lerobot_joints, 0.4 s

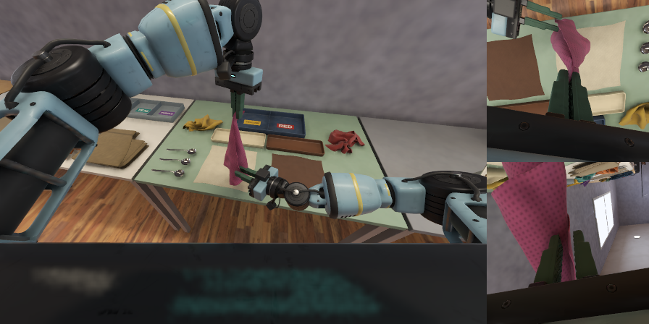R joints 74 38 -105 111 -46 -28 -68, 446 12 982, 57 80 -18, -81 58 0, 15. L joints 109 4 -84 59 98 -105 -155, 509 18 1176, -7 4 -100, 53 85 0, 2. Torso joints 515. Base. Head 0 49. Camera 94 0 1437, 66 0 -75, 0 -100 0
{"right_j1.pos": 74.0, "right_j2.pos": 37.8, "right_j3.pos": -105.2, "right_j4.pos": 111.5, "right_j5.pos": -45.7, "right_j6.pos": -27.8, "right_j7.pos": -67.7, "right_grip.pos": 14, "left_j1.pos": 108.9, "left_j2.pos": 3.8, "left_j3.pos": -84.0, "left_j4.pos": 59.5, "left_j5.pos": 98.1, "left_j6.pos": -105.4, "left_j7.pos": -154.5, "left_grip.pos": 2, "t1.pos": 514.6, "forward.pos": 0.0, "left.pos": 0.0, "turn_left.pos": 0.0, "pan.pos": 0.1, "tilt.pos": 48.7}

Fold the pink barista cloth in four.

{"right_j1.pos": 74.0, "right_j2.pos": 37.3, "right_j3.pos": -105.3, "right_j4.pos": 111.2, "right_j5.pos": -45.4, "right_j6.pos": -28.0, "right_j7.pos": -67.9, "right_grip.pos": 14, "left_j1.pos": 108.9, "left_j2.pos": 3.8, "left_j3.pos": -84.0, "left_j4.pos": 59.5, "left_j5.pos": 98.1, "left_j6.pos": -105.4, "left_j7.pos": -154.5, "left_grip.pos": 4, "t1.pos": 514.6, "forward.pos": 0.0, "left.pos": -0.1, "turn_left.pos": 0.0, "pan.pos": 0.1, "tilt.pos": 48.7}
